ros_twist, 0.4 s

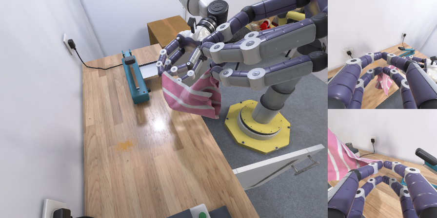R 860 -235 1041, 94 14 -31, 14 -99 0, 0, tips 30 -8 235, 29 15 235, -29 8 235, -29 -10 235. L 897 -17 1260, 53 -73 -44, -81 -59 0, 0, tips 29 7 235, 29 -11 235, -29 -12 235, -29 12 235. Camera 1152 144 1469, -34 -51 -79, -76 64 -8

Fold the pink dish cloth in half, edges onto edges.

right_twist: {linear: {x: 0.000, y: 0.000, z: 0.000}, angular: {x: 0.00, y: 0.00, z: 0.00}}
right_gripper: {position: 0.000}
right_thumb: {thumb_x: 0.000, thumb_y: 0.000, thumb_z: 0.000}
right_index: {index_x: 0.000, index_y: 0.000, index_z: 0.000}
right_middle: {middle_x: 0.000, middle_y: 0.000, middle_z: 0.000}
right_ring: {ring_x: 0.000, ring_y: 0.000, ring_z: 0.000}
left_twist: {linear: {x: 0.000, y: 0.000, z: 0.000}, angular: {x: 0.00, y: 0.00, z: 0.00}}
left_gripper: {position: 0.000}
left_thumb: {thumb_x: 0.000, thumb_y: 0.000, thumb_z: 0.000}
left_index: {index_x: 0.000, index_y: 0.000, index_z: 0.000}
left_middle: {middle_x: 0.000, middle_y: 0.000, middle_z: 0.000}
left_ring: {ring_x: 0.000, ring_y: 0.000, ring_z: 0.000}
